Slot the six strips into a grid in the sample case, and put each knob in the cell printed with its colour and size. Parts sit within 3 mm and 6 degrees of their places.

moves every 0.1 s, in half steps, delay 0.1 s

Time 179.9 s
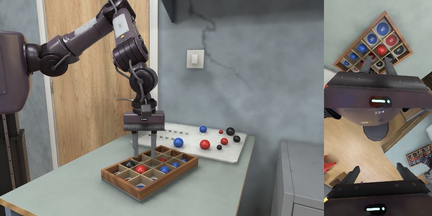C512 R378471386500600501590499544110e302433382 L491567404500600502400500496037e462460464

L546490585506500500500
L548494588506500500500
L548496588506500500500
L546498587506500500500
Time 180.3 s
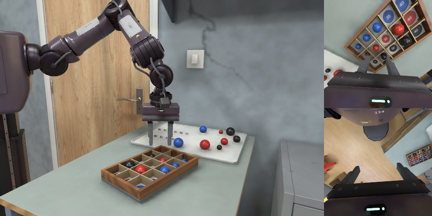C512 R378471386500600500590500544110e302433382 L503566424499600506400500496047e461460472

L548498590506500498500
L548496590506500498500
L546498587
L546500587504500500500
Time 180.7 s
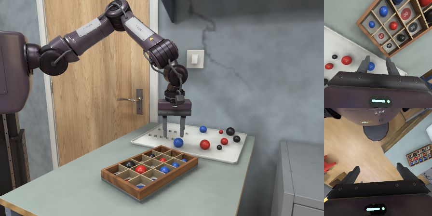C512 R378471386500600500590499544110e302433382 L516566445499600510400500496047e460460477

L548498588506500500500
L548498590506500498500
L546498589506500498500
L546498589506500500500
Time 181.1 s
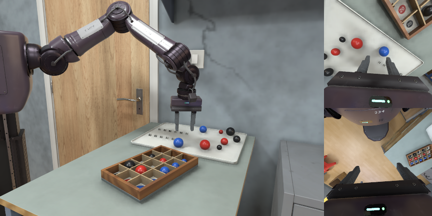C512 R378471386500600500590500544110e302433382 L526566463499599514400500496047e461461477

L546500587506500500500
L548500588
L548498588504500498500
L548498588506500498500
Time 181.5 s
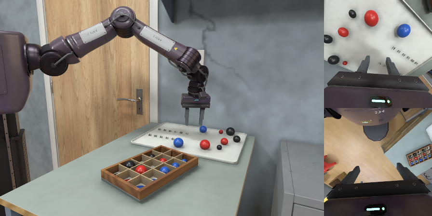C512 R378471386500600500590500544110e302433382 L538567482499599517400499496047e465467476

L545498581506500498500
L539500571
L530504556502500498500
L521506546504500500500
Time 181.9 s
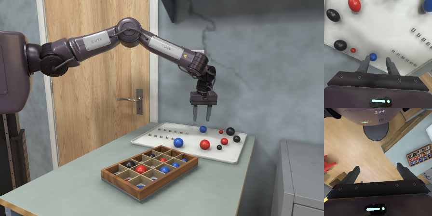C512 R378471386500600500590500544110e302433382 L548568499499598520400500496047e470478474

L512510533
L507512521
L501510512
L498506506
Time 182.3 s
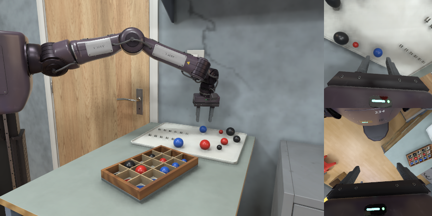C512 R378471386500600500590500544110e302433382 L551570503498598521400499496047e472484474

L496504502500500498500
hold
hold
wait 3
L492496499
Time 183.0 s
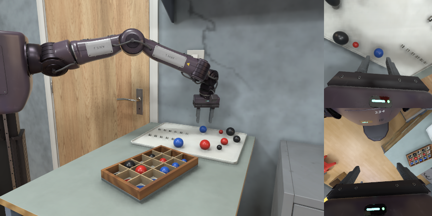C512 R378471386500600500590500544110e302433382 L551571503499598521400500496047e472484474

hold
hold
hold
L496506500500504500500
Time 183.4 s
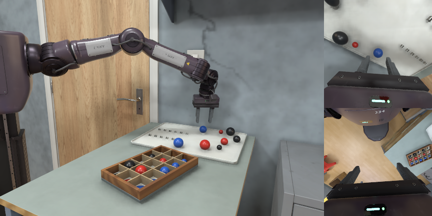C512 R378471386500600500590500544110e302433382 L550571503499598521400500496047e471484474

L494516500500506500500
L494524502500504500500
L494526502
L496520502
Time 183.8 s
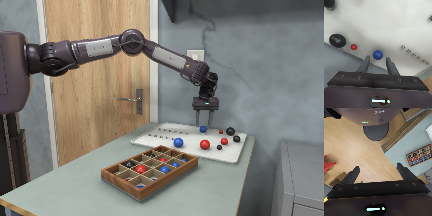C512 R378471386500600500590500544110e302433382 L550576503499598521400499499047e472486474

L496514502
L494510502
L494506500
hold
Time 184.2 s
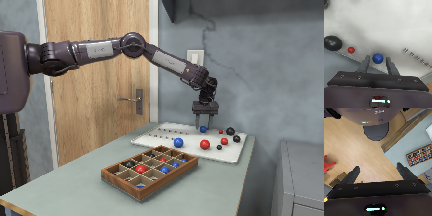C512 R378471386500600500590500544110e302433382 L550579503499598521400500499047e472488474

hold
hold
L496496502500500500460
L496498502500500500460
L494498500500500498460
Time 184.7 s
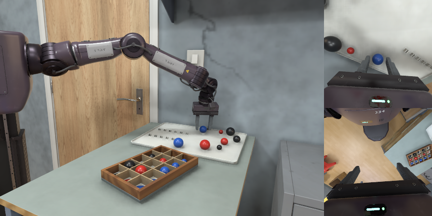C512 R378471386500600500590500544110e302433382 L550580503499598521400499499047e472488474

L494496500
hold
L496496502500500500461
hold
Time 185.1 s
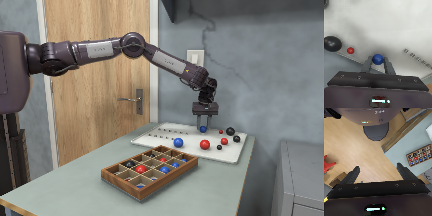C512 R378471386500600500590500544110e302433382 L550580503500598521400500499033e472488474

hold
hold
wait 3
L494484502
L494468500
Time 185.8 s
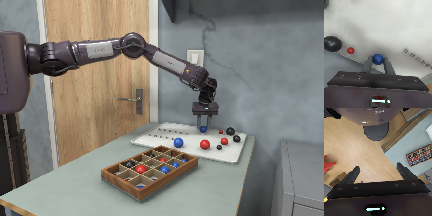C512 R378471386500600500590500544110e302433382 L550579503500598522400500499032e472487474

L491450491
L485440481
L475444454
L461458427e485448487
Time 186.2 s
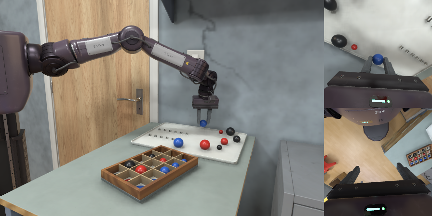C512 R378471386500600500590500544110e302433382 L549569500500598521400501499032e469476474

L454474413e483452487
L452488405e485460483
L452496405
L452498407
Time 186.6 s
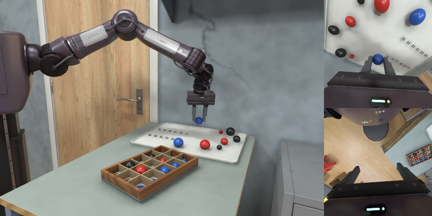C512 R378471386500600500590500544110e302433382 L539564480500598522400501499032e465466471

L452498407
L452498405
L453498403
L452500405
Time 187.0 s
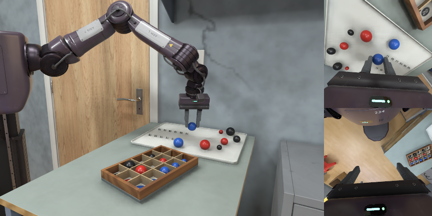C512 R378471386500600500590500544110e302433382 L529565458500598522400500499032e463461467

L452500405
L452498405
L452498405
L450496404
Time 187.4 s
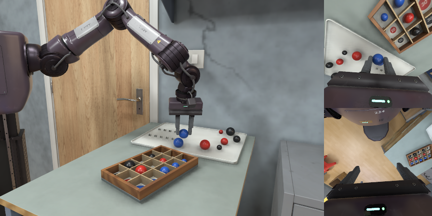C512 R378471386500600500590500544110e302433382 L517565434500598522400500499032e462459459

L452496405e503510456
L453498403e509520457
L454498407e509526453
L456498409e507528450
